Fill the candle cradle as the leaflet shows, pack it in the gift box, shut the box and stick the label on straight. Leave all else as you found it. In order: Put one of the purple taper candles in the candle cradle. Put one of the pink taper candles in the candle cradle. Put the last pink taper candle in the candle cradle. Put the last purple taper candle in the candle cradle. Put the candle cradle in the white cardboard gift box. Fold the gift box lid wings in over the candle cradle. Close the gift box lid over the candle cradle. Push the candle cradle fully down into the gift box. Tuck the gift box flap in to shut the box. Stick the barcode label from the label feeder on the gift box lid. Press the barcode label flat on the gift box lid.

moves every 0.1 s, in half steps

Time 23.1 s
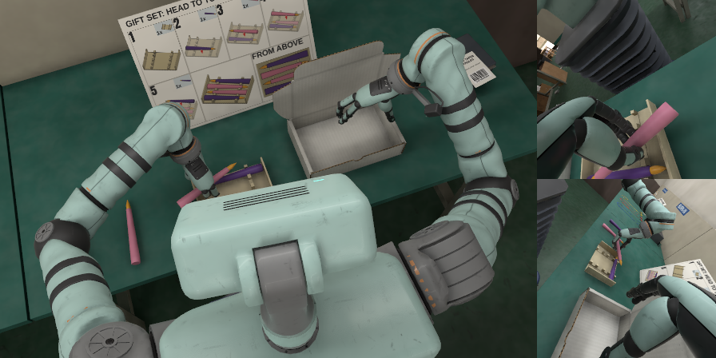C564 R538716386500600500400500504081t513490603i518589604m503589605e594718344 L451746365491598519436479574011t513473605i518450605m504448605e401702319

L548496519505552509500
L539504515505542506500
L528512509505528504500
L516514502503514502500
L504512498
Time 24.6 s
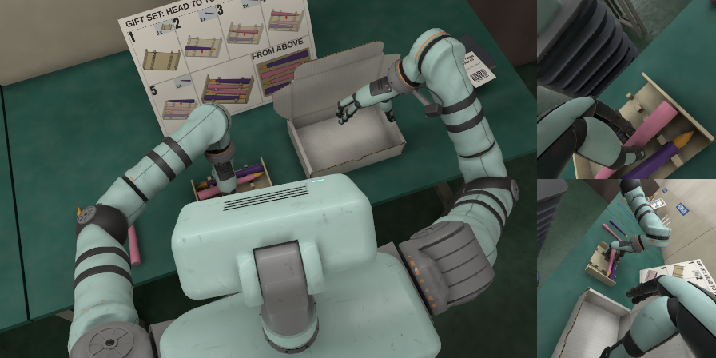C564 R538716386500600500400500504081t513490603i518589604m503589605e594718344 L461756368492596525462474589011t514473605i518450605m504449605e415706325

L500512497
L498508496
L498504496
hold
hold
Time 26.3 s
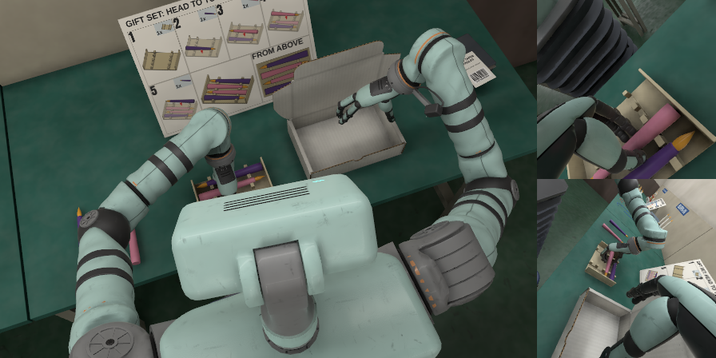C564 R538716386500600500400500504081t513490603i518589604m503589605e594718344 L461758368492596525462474589021t513478605i518445606m504444605e415708324

Lt500503500
L500492497t500503500
L502482494
L497466490500496500500
L487448487498490499500t500499500
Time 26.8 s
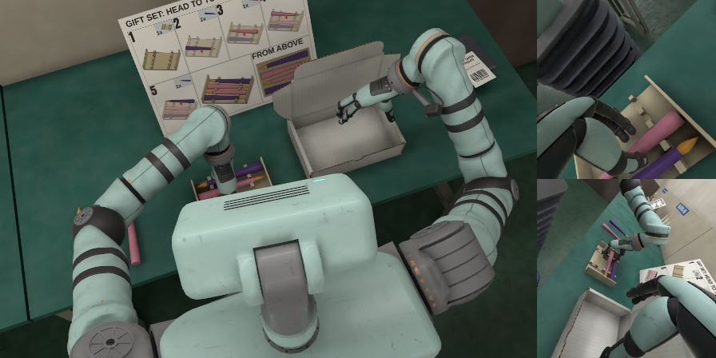C564 R538716386500600500400500504081t513490603i518589604m503589605e594718344 L461753367491596525460474588024t513481605i518444606m504444605e413706325

L469450484496478495500t500497500
L446470479496460492500e439498468
L428486475495450491500e429510451
L423492476493448490500e430510444
L424494474493446490500
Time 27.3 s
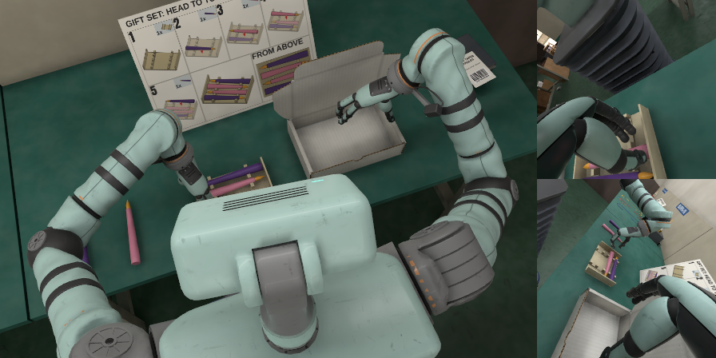C564 R538716386500600500400500504081t513490603i518589604m503589605e593718344 L445747361490598517426481565021t513478605i518444606m504444605e396704315

L427496474495446491500
L427496474495446491500
L428492472495446491500
L428492472495446491500
L427494474495448491500
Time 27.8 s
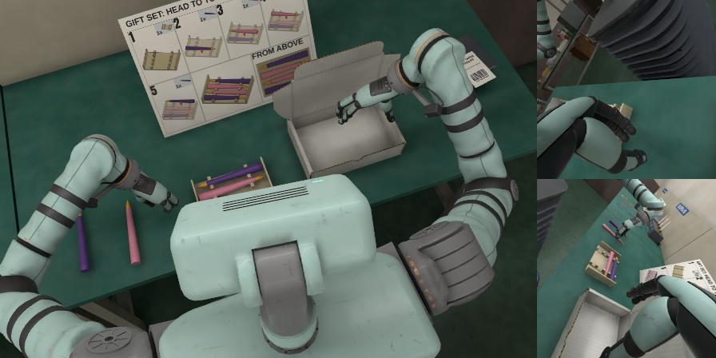C564 R538716386500600500400500504081t513490603i518589604m503589605e594718344 L425746353493599508402491519021t513478605i518444606m504444605e380704294

L425494475495448491500
L427496474495446491500
L438502475495454491500
L455514480498466493500e491508450
L473518486498480496500e500514470
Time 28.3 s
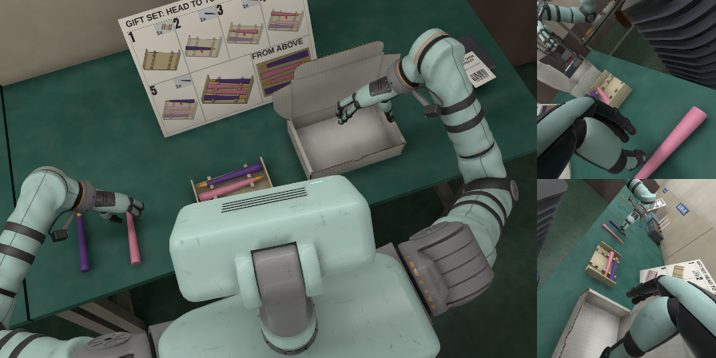C564 R538716386500600500400500504081t513490603i518589604m503589605e593718344 L409748347499600502402499478021t513478605i518444606m504444605e372703275

L490516493498492499500
L498510499
hold
L501498498
hold
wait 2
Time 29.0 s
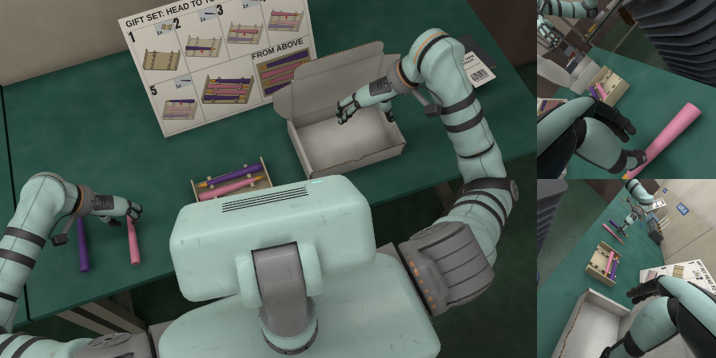C564 R538716386500600500400500504081t513490603i518589604m503589605e593718344 L409750347499600501403499476021t513478605i518444606m504444605e373705274

hold
L503496500
hold
hold
hold
L505504481500498500500t500503500i500496500m500496500
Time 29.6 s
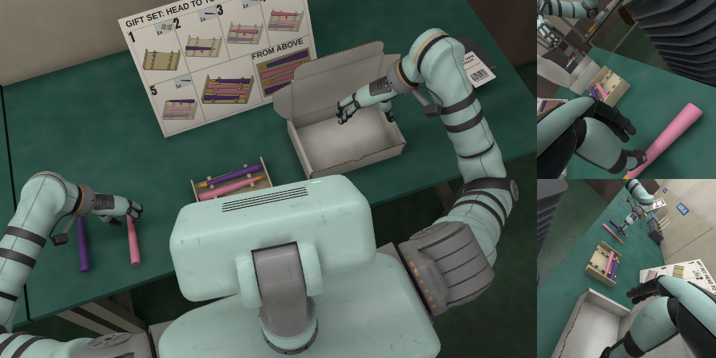C564 R538716386500600500400500504081t513490603i518589604m503589605e593718344 L409750346499600501403499476021t513478605i518444606m504444605e373705274

L507512465500496500500
L504524468
L502532481
L502532491
R500498500 L502524497
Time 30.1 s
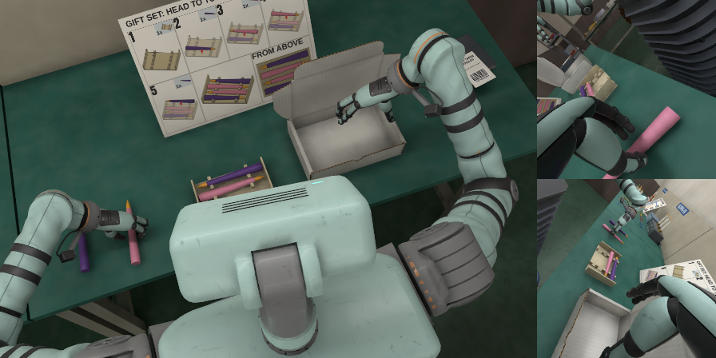C564 R538716386500600500400500504081t513490603i518589604m503589605e593718344 L410758341499600501403500475028t513481605i518440606m504440605e374708268

L500516500
L498510499
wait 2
L501498498
hold
Lt500495500i500504500m500503500
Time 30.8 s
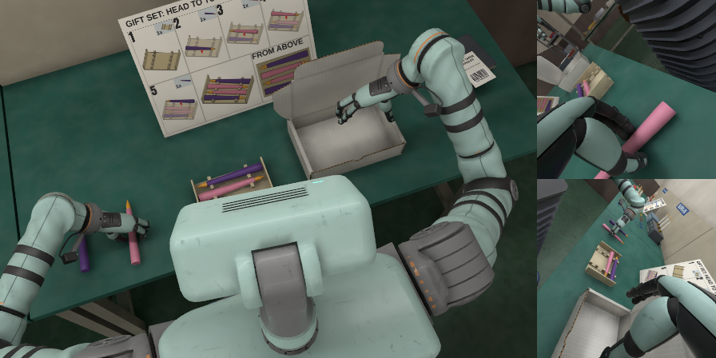C564 R538716386500600500400500504081t513490603i518589604m503589605e593718344 L410760341499600501403499475028t513481605i518440606m504440605e374709268

Lt500493500i500506500m500505500
hold
Lt500494500i500506500m500505500
L500494500t500494500i500506500m500505500
L500478500t500494500i500506500m500505500
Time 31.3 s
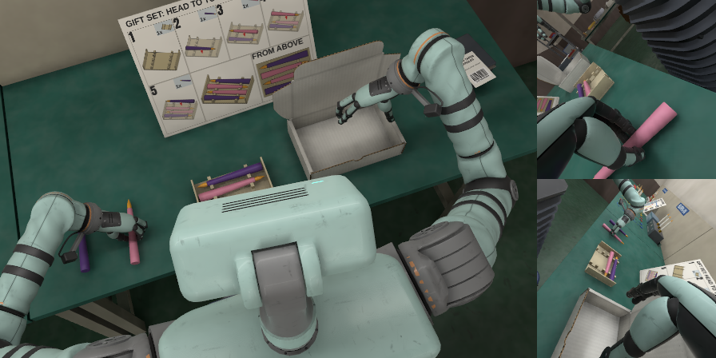C564 R538716386500600500400500504081t513490603i518589604m503589605e593718344 L410759341499600501403499475014t513474605i518448606m504448605e374709268

L502460501501496498500t500499499i500501499m500505500
L517452508504486498500t500494498i499504498m500501499
L535454514504472498500t501488496i499507497m500501498
L551470519507460498500t501483495i499510497m500502498
L561484522509450495500m500504498
